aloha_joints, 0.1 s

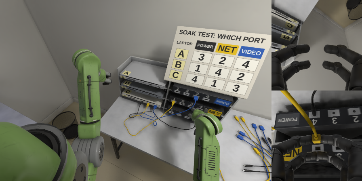R joints -13 -4 39 90 13 -89 -50, 655 -121 935, 79 -4 -62, 6 100 1, 10, tips 18 -13 130, 18 13 130, -18 5 130, -18 -5 130. L joints 27 -17 96 65 46 -135 -34, 503 437 1099, 50 35 -79, -58 82 0, 25, tips 19 20 130, 18 -21 130, -18 -20 130, -18 20 131. Torso joints 643. Base. Head 25 41. Camera 109 36 1498, 68 31 -66, 42 -91 0
[0.472, -0.295, 1.674, 1.138, 0.794, -2.362, -0.601, 0.20, 0.019, 0.020, 0.130, 0.018, -0.021, 0.130, -0.018, -0.020, 0.130, -0.018, 0.020, 0.131, -0.226, -0.066, 0.679, 1.570, 0.227, -1.548, -0.865, 0.08, 0.018, -0.013, 0.130, 0.018, 0.013, 0.130, -0.018, 0.005, 0.130, -0.018, -0.005, 0.130, 0.643, 0.000, 0.000, 0.000, 0.433, 0.722]

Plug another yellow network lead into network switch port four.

[0.473, -0.296, 1.676, 1.139, 0.796, -2.363, -0.601, 0.20, 0.019, 0.020, 0.131, 0.018, -0.020, 0.130, -0.018, -0.020, 0.131, -0.018, 0.020, 0.131, -0.222, -0.040, 0.678, 1.546, 0.226, -1.549, -0.864, 0.00, 0.018, -0.008, 0.128, 0.018, 0.003, 0.125, -0.018, -0.003, 0.126, -0.018, 0.003, 0.125, 0.643, 0.000, 0.000, 0.000, 0.433, 0.722]
